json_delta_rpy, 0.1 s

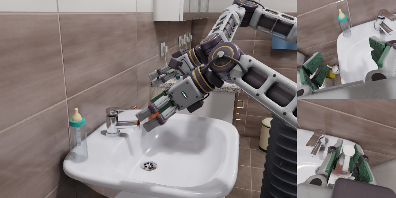R 644 62 1018, 86 -6 -51, -7 -100 0, 29. L 568 378 999, 79 1 -61, 1 -100 0, 105. Camera 365 999 1246, 30 -90 -30, -95 -32 0

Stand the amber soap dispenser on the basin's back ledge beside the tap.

{"right": {"position": {"x": 19.9, "y": -6.3, "z": 0.3}, "rotation": {"roll": -0.2, "pitch": -0.1, "yaw": 1.4}, "grip": 0.16}, "left": {"position": {"x": 13.4, "y": -1.6, "z": -8.8}, "rotation": {"roll": 0.1, "pitch": -2.2, "yaw": 0.9}, "grip": 0.85}}
